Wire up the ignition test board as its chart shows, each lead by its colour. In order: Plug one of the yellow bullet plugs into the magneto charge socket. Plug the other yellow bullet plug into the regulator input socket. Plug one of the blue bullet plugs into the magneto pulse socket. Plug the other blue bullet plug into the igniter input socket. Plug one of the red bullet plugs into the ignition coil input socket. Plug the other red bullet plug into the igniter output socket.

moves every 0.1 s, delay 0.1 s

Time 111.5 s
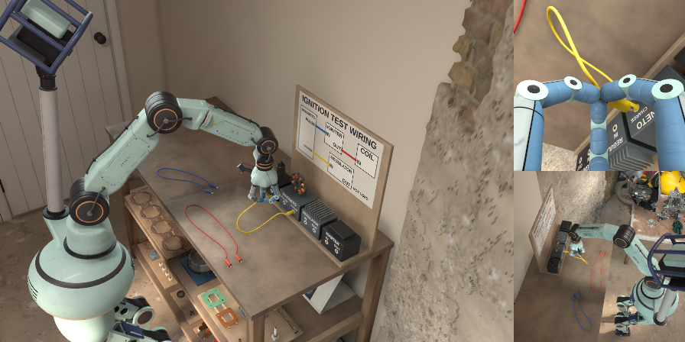C536 R506786600500600500583500556003t500492631i509504632m491504631e430687580

B499491500
B500492500
B500493500
B500495500
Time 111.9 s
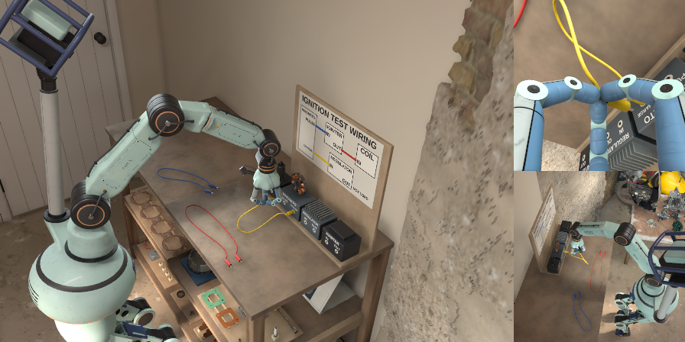C536 R507786597500600500583500556003t500492631i509504632m491504631e431687578

B500496500
hold
hold
B500499500
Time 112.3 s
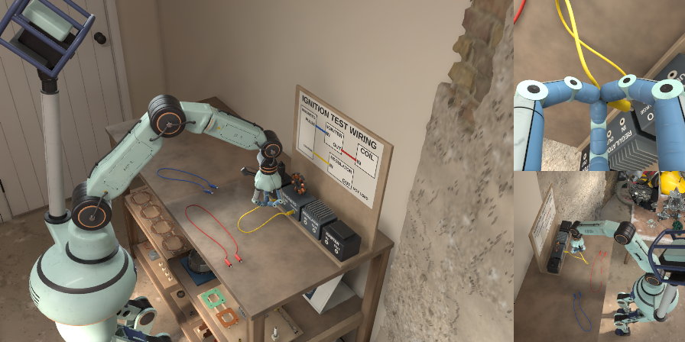C536 R508786596500600500583500556003t500492631i509504632m491504631e432687576

B500497500
B500496500
B500494500
B500493500
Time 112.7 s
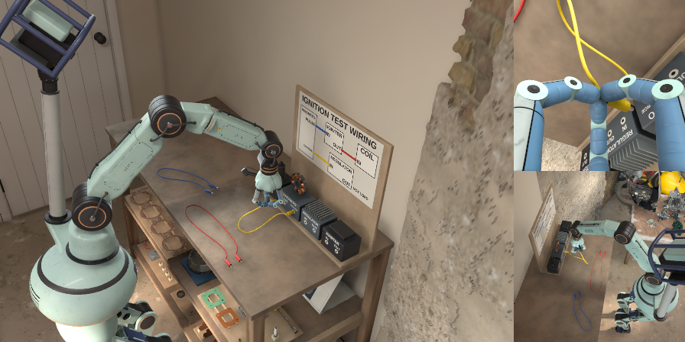C536 R509786595500600500583500556003t500492631i509504632m491504631e433687575

B499492500
B499491500
B500490500
B500490501
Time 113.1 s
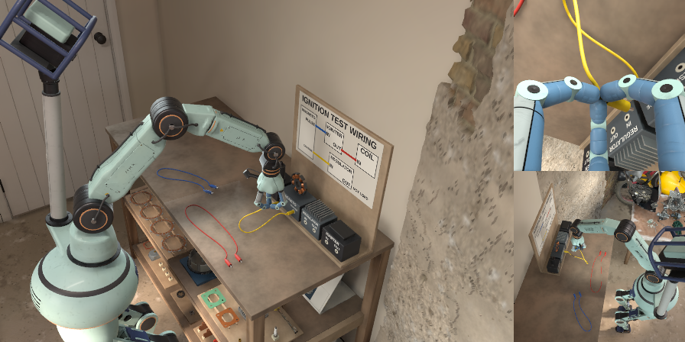C536 R510786592500600500583500556003t500492631i509504632m491504631e435687572

B500490501
B500490500
B499490500
B499491500
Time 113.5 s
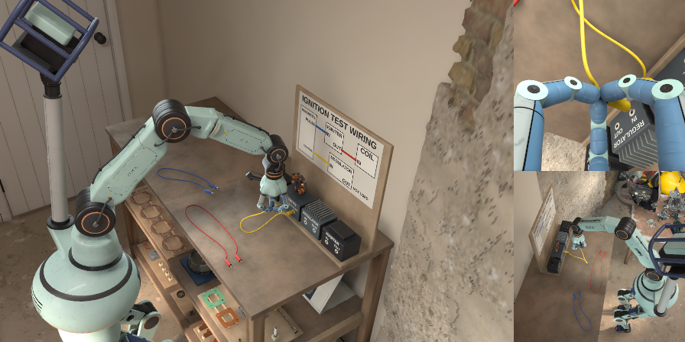C536 R513786589500600500583500556003t500492631i509504632m491504631e437687569

B500492500
B500493500
B500494500
B500496500
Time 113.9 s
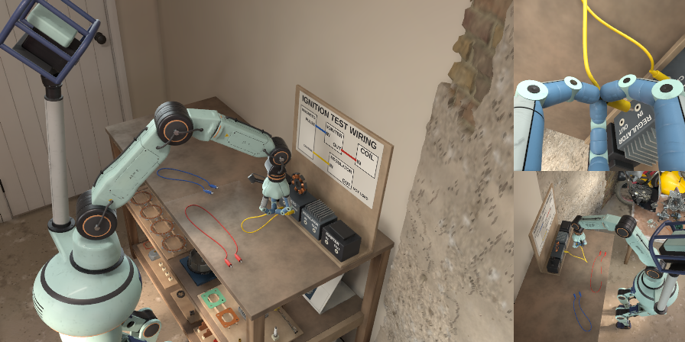C536 R515786585500600500583500556003t500492631i509504632m491504631e439687565

B500497500
hold
hold
B500498500
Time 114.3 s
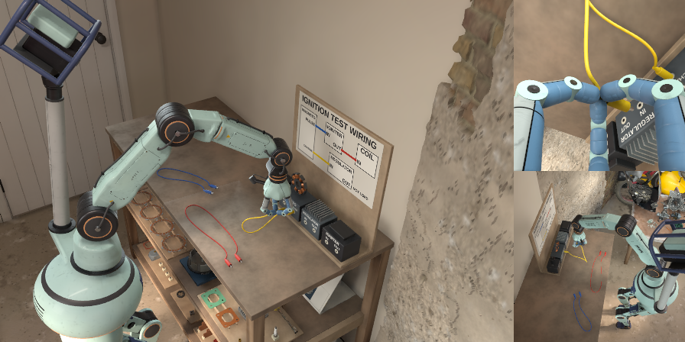C536 R516786584500600500583500556003t500492631i509504632m491504631e440687564

B500496500
B500495500
B499493500
B499492500
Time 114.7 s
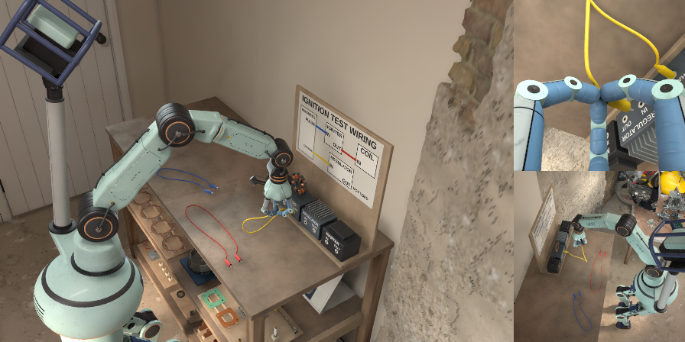C536 R517786583500600500583500556003t500492631i509504632m491504631e441687563

B500491500
B500490501
B500490501
B500490500
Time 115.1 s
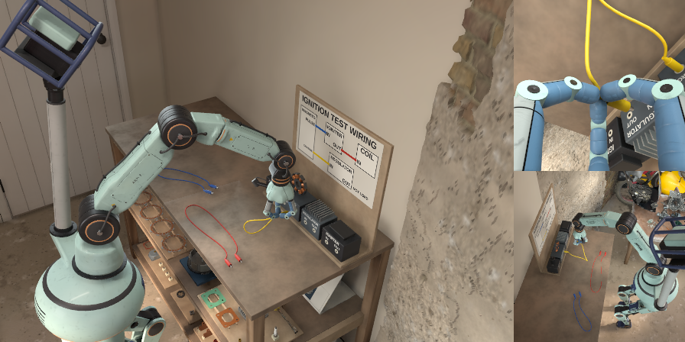C536 R518786580500600500583500556003t500492631i509504632m491504631e442687560

B500490500
B499490500
B499491500
B500492500
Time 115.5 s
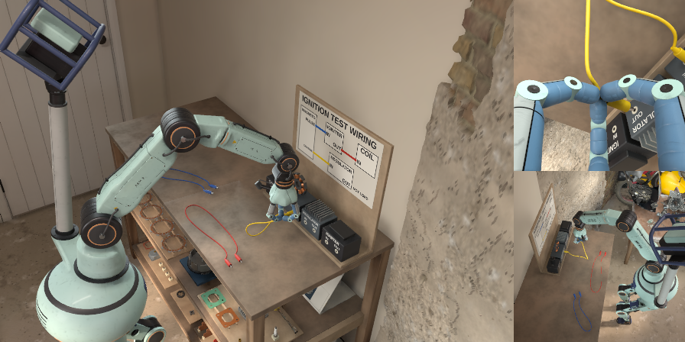C536 R521786577500600500583500556003t500492631i509504632m491504631e445687556

B500493500
B500495500
B500496500
B500497500
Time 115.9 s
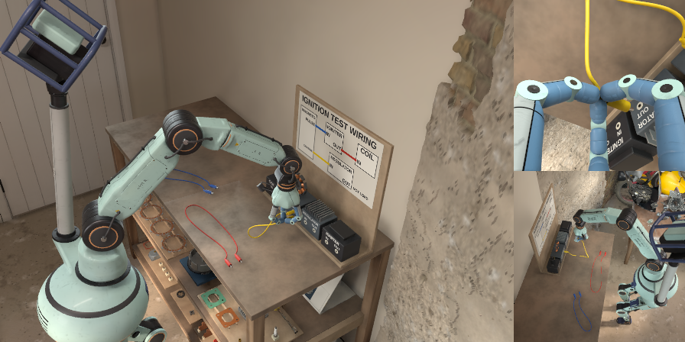C536 R522786574500600500583500556003t500492631i509504632m491504631e446687554

hold
hold
hold
hold
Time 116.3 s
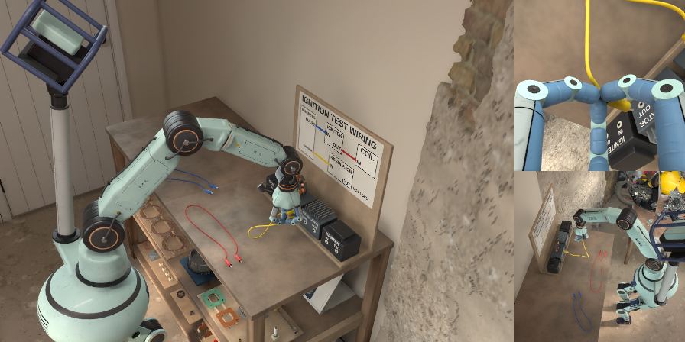C536 R523786573500600500583500556003t500492631i509504632m491504631e447687553

hold
hold
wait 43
R500502502
R501506504501500499500
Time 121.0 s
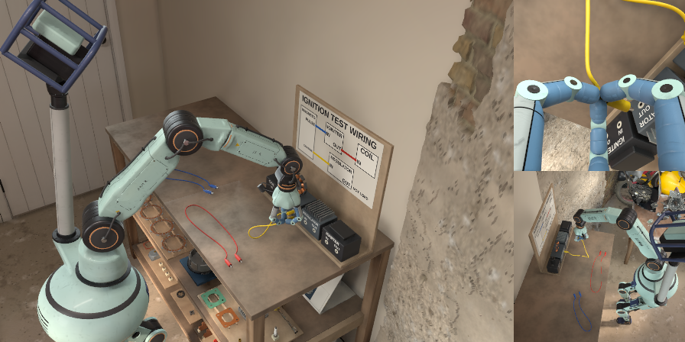C536 R523786573500600500583500556003t500492631i509504632m491504631e447687553

R502511506501500498500
R503514509501501498500
R504519512502501498500
R505523514502501497500
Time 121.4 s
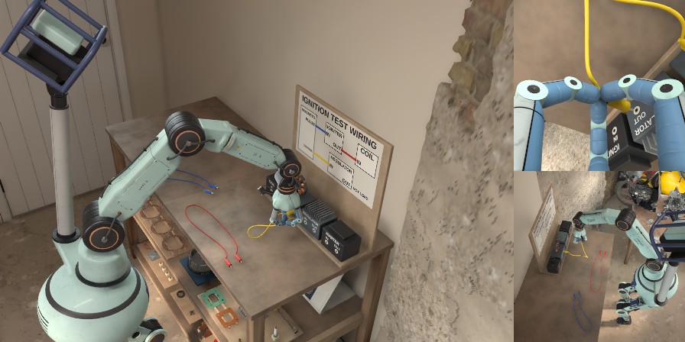C536 R524792577502600501583497556003t500492631i509504631m491504631e448688554

R507523515502500497500
R508521514502500498500
R509517511
R509513508
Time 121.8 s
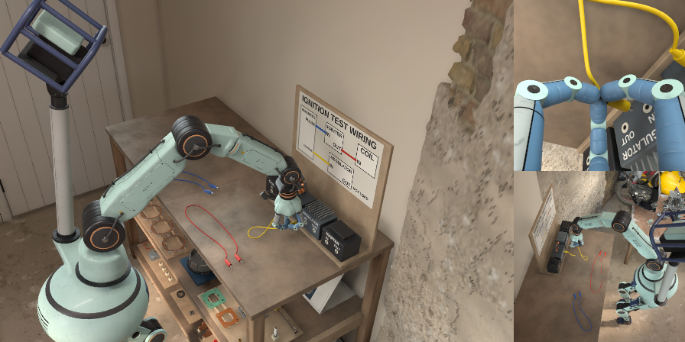C536 R527801583505600504583494555003t500492631i509504631m491504631e452693557

R507509506
R505505504
R504503502
R503502501
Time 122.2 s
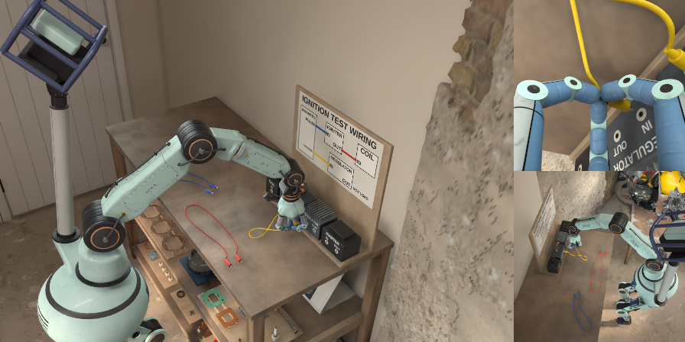C536 R530805585505600504583493555003t500492631i509504631m491504631e455698559

hold
hold
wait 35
R501500500
R502500500500500499500
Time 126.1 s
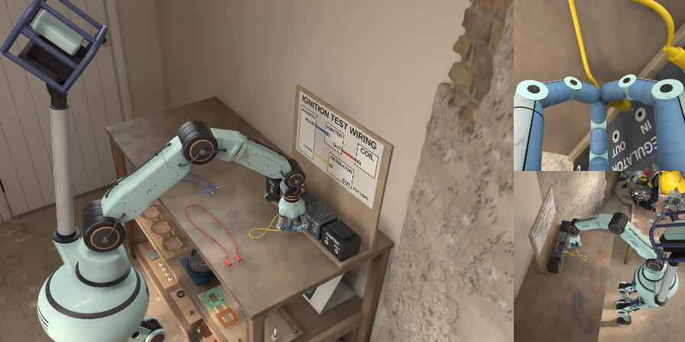C536 R530805585506600504583493555003t500492631i509504631m491504631e456698559

R503500501
R503500501
R503500501500500499500t500501500i496499498m504499498
R504500501
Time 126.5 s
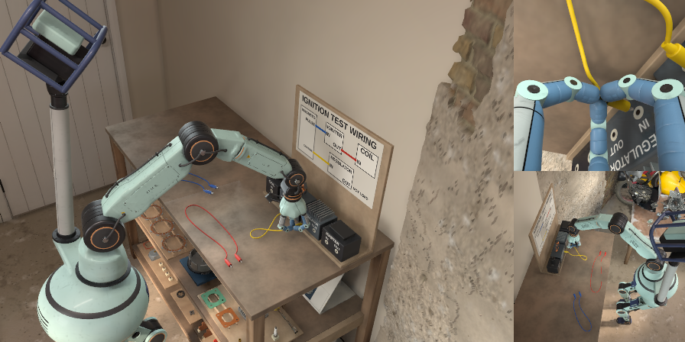C536 R532805586507600504583492555003t500492631i509504632m491504631e456699559

R503500501501499499500
R502500501
hold
hold
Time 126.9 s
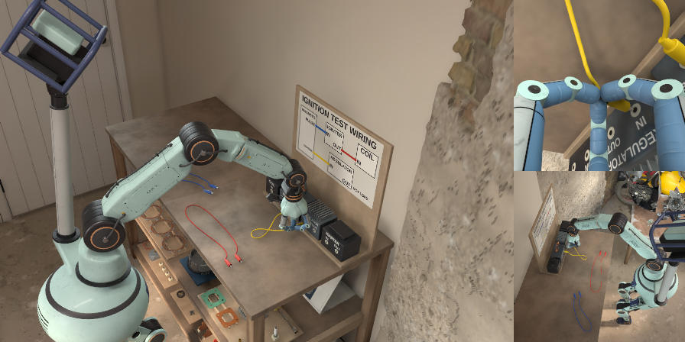C536 R533805586508600505583491556003t500492631i509504632m491504632e456699559

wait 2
R501500500
hold
R501500501
R502500501
R502500501
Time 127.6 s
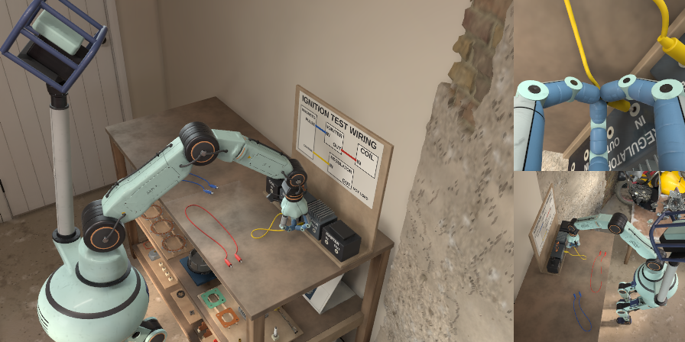C536 R533805586508600505583491556003t500492631i509504632m491504632e456700559

R502500501
R502500502i495499498
hold
R502500501t500502499
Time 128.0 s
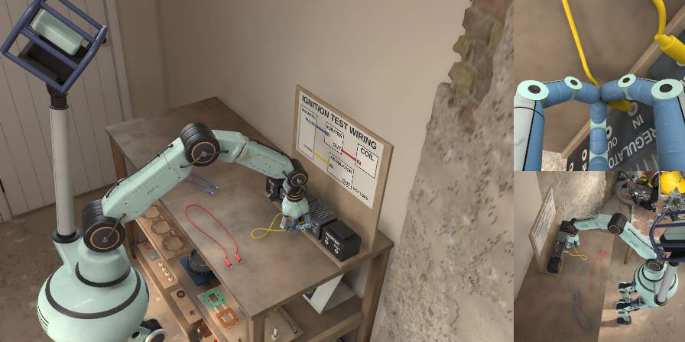C536 R534805587508600505583491556003t500492631i509504632m491504632e457701560

Rm505499498
hold
hold
R501501501t500504497i492498495m508498495
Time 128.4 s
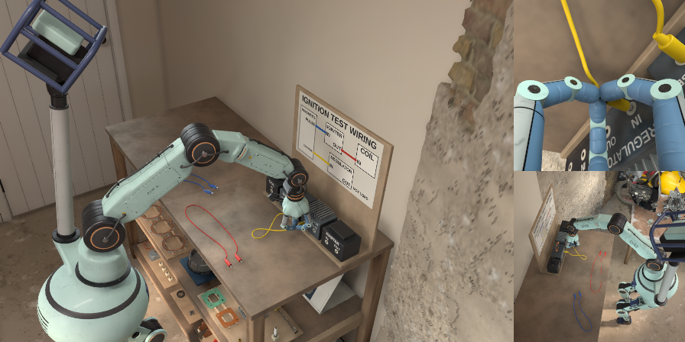C536 R534805587508600505583491556003t500491631i509503632m491503632e457701560

Rt500507496i489496493m511496493
R502500501i489496492m511496492
Rt500504498i493498496m507498496
R502500501t500502499i495500498m505500498
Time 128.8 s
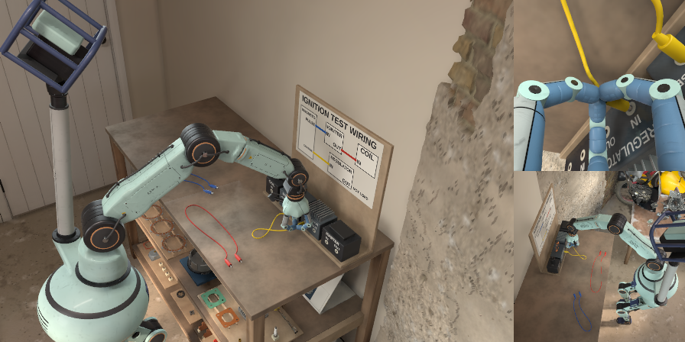C536 R534805587508600505583491556001t500492632i509503632m491502632e457701560

hold
R502500501500500499500
R502500502t500503498
R502500502
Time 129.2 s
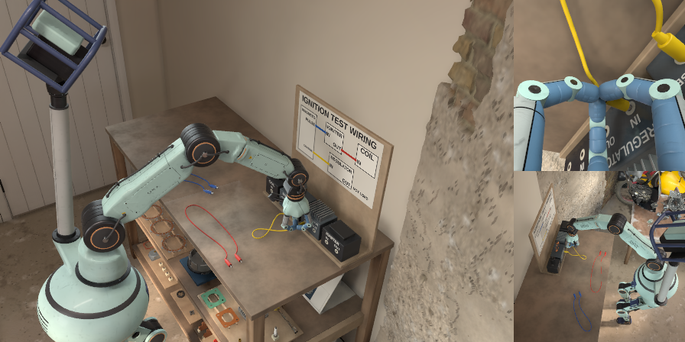C536 R534805587508600505582490556002t500491632i509503632m491502632e457701560

hold
R502500501501500500500
hold
hold
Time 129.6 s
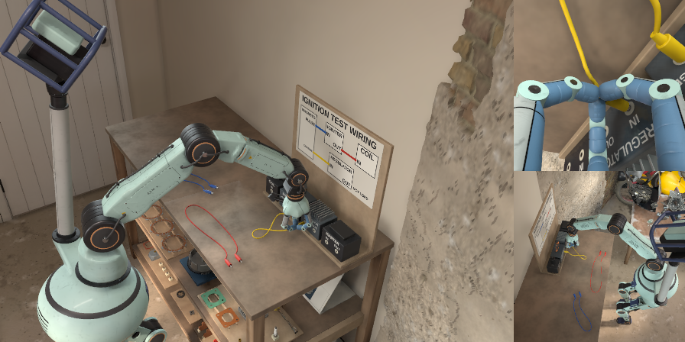C536 R535805587508600506582490556002t500491632i509503632m491502632e457701560

hold
R502499502
R503499502500500499500
hold
R503500502501500499500
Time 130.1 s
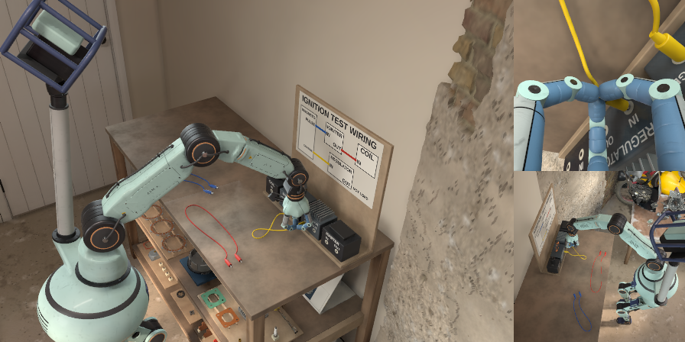C536 R535805587509599506582490556002t500491632i509502632m491502632e457701560

hold
R504500502501500499500
hold
R504500502501500498500
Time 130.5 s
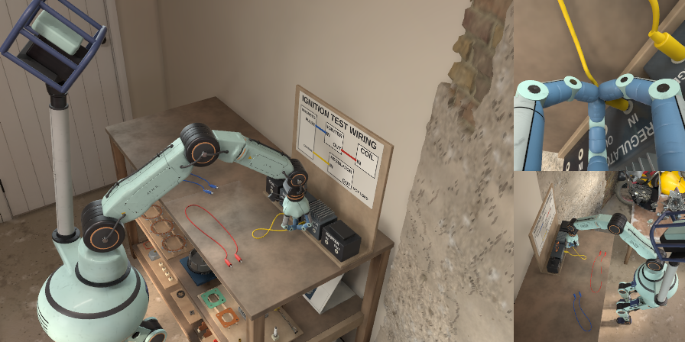C536 R535805588510599507582488556002t500491632i509502632m491502632e457701560

hold
R504499503
hold
hold
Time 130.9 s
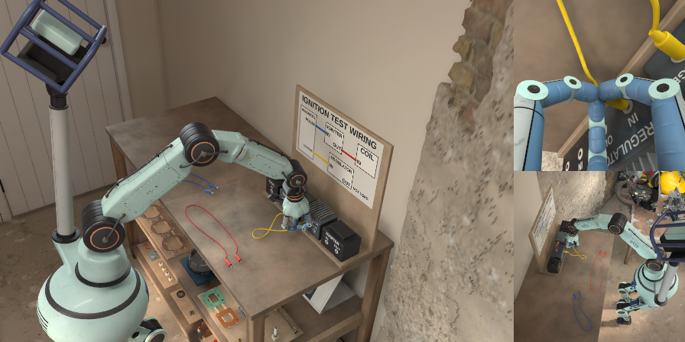C536 R535805588511599507582487556002t500491632i509502632m491502632e457700560

hold
hold
hold
R503499502501500499500
R504499502
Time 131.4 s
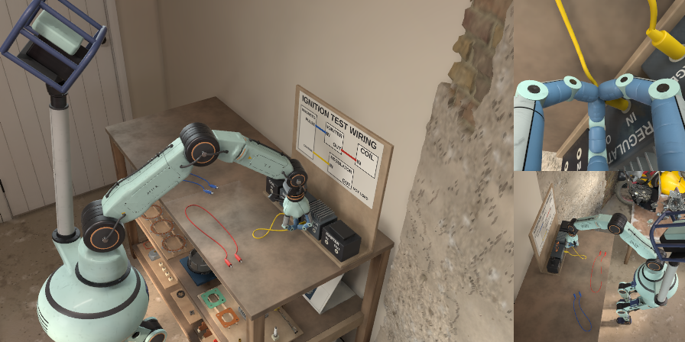C536 R535805588511599507582487556002t500491632i509502632m491502632e457700560

R504498502
R504499502500500499500
R504499502501500498500
Ri494500497
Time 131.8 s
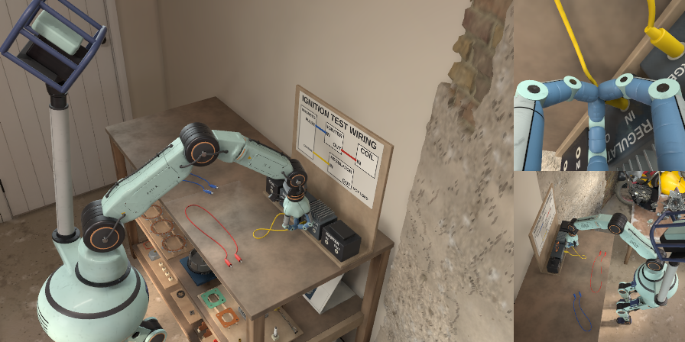C536 R536805588512599508582485556002t500491632i509502632m491501632e457700560

R504499503
R504499503500500499500
hold
Rt500505497i493500496m507500496
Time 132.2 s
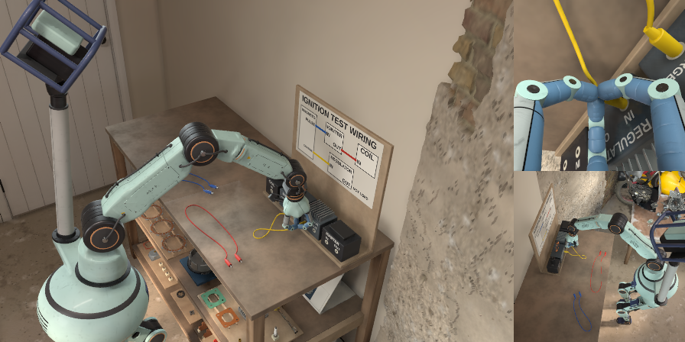C536 R536805588513599509582484555002t500490632i509501632m491501632e457700559

Rt500506497
Ri492499495m508500495
R503499502t500507496i491499494m509499494
R502499501
R501500501t500508496i490498493m510498493
R501500501t500507496m509498494
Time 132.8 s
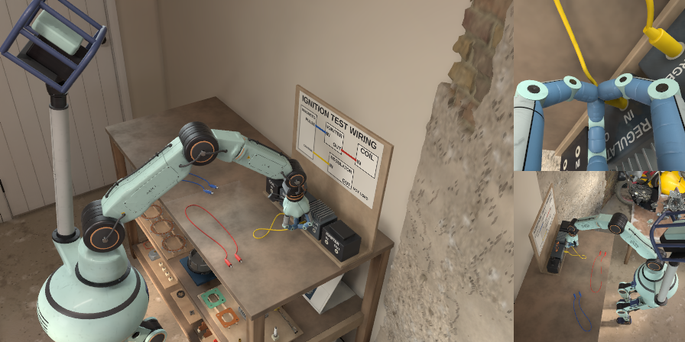C536 R536805588513599509582484556002t500491632i509501632m491501632e456699559

R500500500t500504498i494500496m506500496
R500500500i495500497m506500497
R499500499
R499500499
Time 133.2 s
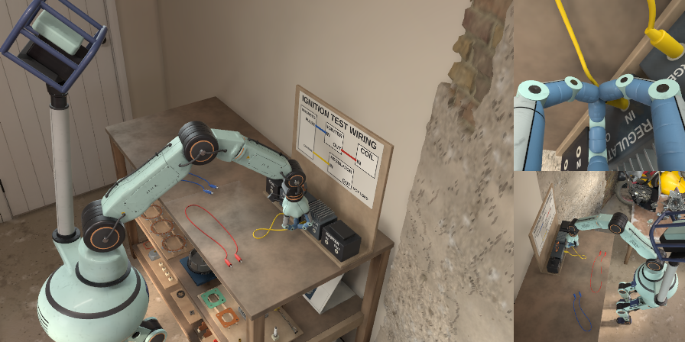C536 R536805588514599509582484556001t500492632i509502633m491502632e456699559

R498501499
hold
Ri494498496
hold
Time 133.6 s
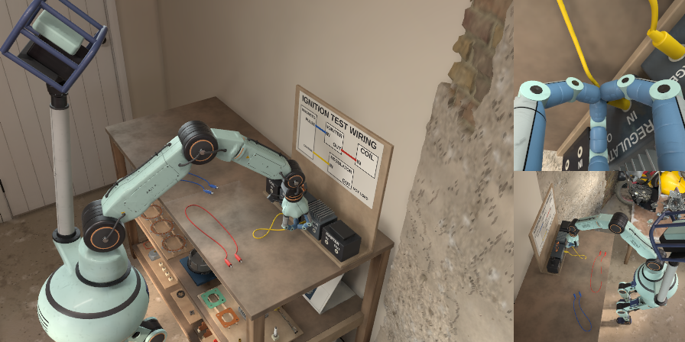C536 R535805588514599509582484555001t500493631i509504633m492503633e456698559

Rt500502499
hold
R499500499
Rt500498500i498500498m502500498
Rt500491501i504503499m495504499
Rt500486502i508506500m491506500
Rt500488501i509506500m491506500
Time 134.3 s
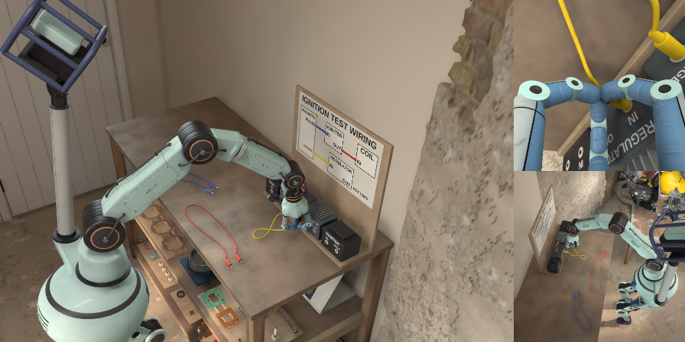C536 R535805588513599509582484555004t500491632i510505632m491504632e456698559

hold
Ri503502500
hold
hold
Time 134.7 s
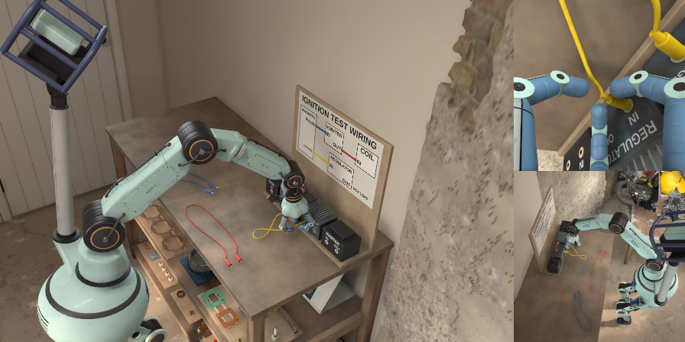C536 R535805587514599509582484555026t500479633i518510632m482510632e456698559

hold
R499499499
R498499499
R498498499
R498495499
R497489499
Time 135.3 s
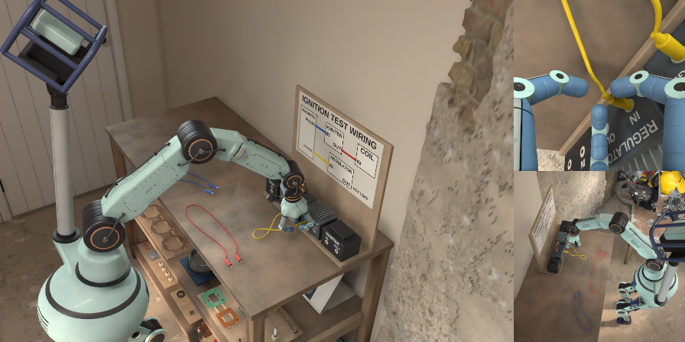C536 R534804587514599509582484555026t500479633i518510632m482510632e455697559

R487477499499503501500
R477468499499506503500
R473470501499507504500
R475480503498507504500
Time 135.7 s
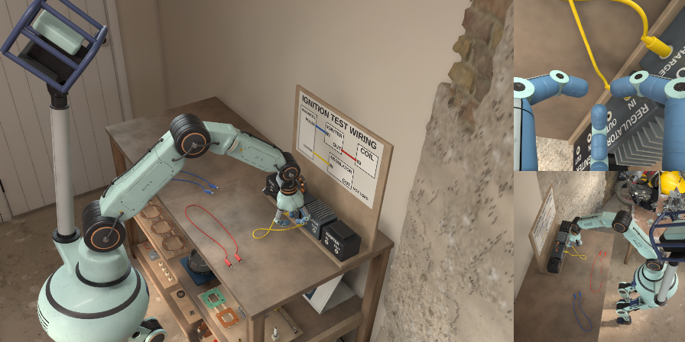C536 R527794587512599507585486551026t500479633i518510632m482510632e447688557

R484490503
R494497501499502501500
hold
hold
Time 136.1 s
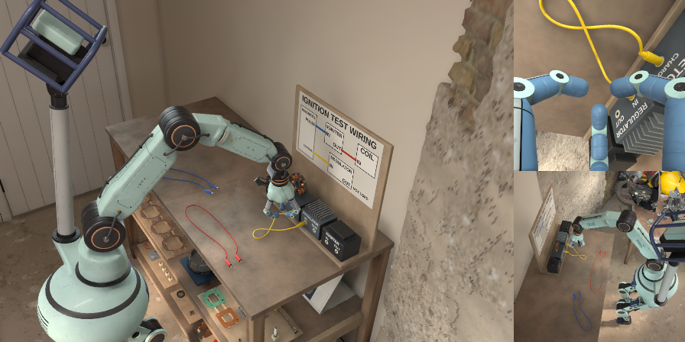C536 R522790587510599505588489546026t500479633i518510632m482510632e444686558

R498501503500501501500
R495501507500503501500
R489500512500506501500
R483499517500508501500
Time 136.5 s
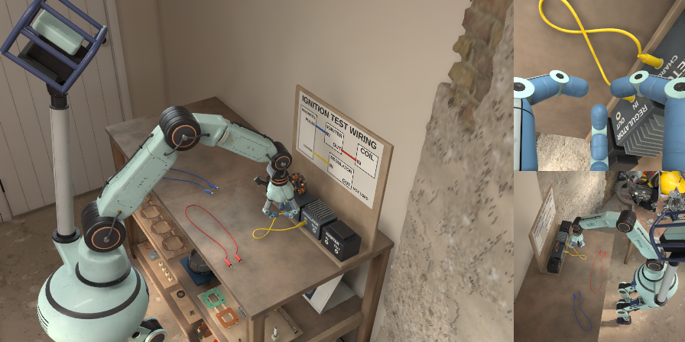C536 R521790589509599504589490544026t500479633i518510632m482510632e444686558

R476500524500511501500
R471500530500514502500
R466500534499516503500
R463501537499517503500
